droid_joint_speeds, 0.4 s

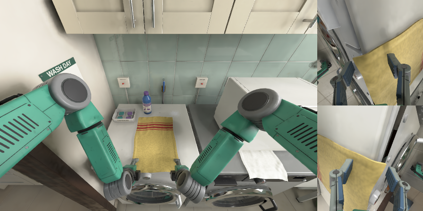R joints 84 6 37 116 20 71 54, 389 -92 849, 59 8 -81, -81 1 -59, 68. L joints 93 -3 24 118 18 65 70, 391 120 849, 59 -9 -81, 81 -1 59, 68. Torso joints 476. Base. Head 0 39. Camera 130 0 1490, 78 0 -63, 0 -100 0

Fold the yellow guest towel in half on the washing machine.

[0.10, 0.02, 0.04, 0.04, 0.08, -0.04, -0.04, 0.47, 0.11, 0.02, 0.03, 0.04, 0.05, -0.06, -0.04, 0.47, 0.000, 0.000, 0.000, 0.000, 0.00, 0.00]
